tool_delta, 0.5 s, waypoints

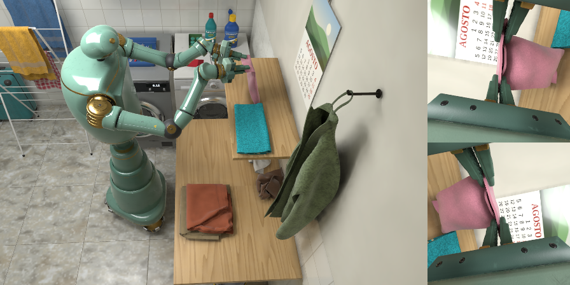R 185 979 1177, 94 13 31, 11 -99 5, 7. L 179 987 1266, 97 13 -20, -12 99 4, 5. Base. Camera 2450, 3 80 60, 100 -3 0

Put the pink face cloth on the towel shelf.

R522388437524501506501 L521611437476501494498 B500500500
